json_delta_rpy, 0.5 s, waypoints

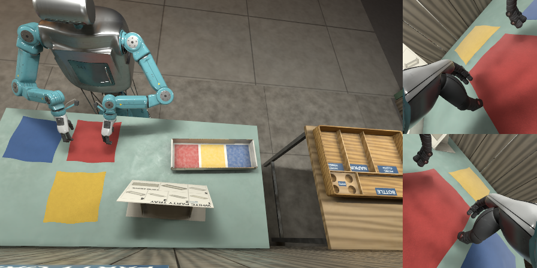R 444 -100 882, -1 0 -100, 99 12 -1, 51, tips 15 15 124, 21 80 125, 4 81 125. L 444 107 874, -1 0 -100, -99 11 1, 55, tips 15 -12 124, 21 -82 125, 4 -81 125. Base. Camera 964 476 2076, -42 11 -90, 0 99 13

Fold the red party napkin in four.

{"right": {"position": {"x": 0.3, "y": 4.4, "z": -55.6}, "rotation": {"roll": 0.2, "pitch": -0.2, "yaw": -0.4}, "grip": 0.57, "thumb": {"thumb_x": -0.2, "thumb_y": -3.5, "thumb_z": -0.1}, "index": {"index_x": 0.0, "index_y": 1.7, "index_z": 0.0}, "middle": {"middle_x": 0.0, "middle_y": 0.5, "middle_z": 0.1}}, "left": {"position": {"x": 1.0, "y": -3.6, "z": -49.8}, "rotation": {"roll": -0.3, "pitch": -0.1, "yaw": 0.3}, "thumb": {"thumb_x": 0.0, "thumb_y": 0.1, "thumb_z": 0.0}, "index": {"index_x": 0.0, "index_y": -0.2, "index_z": 0.0}}, "base": {"forward": 0.1, "left": 0.0, "turn_left": 0.0}}
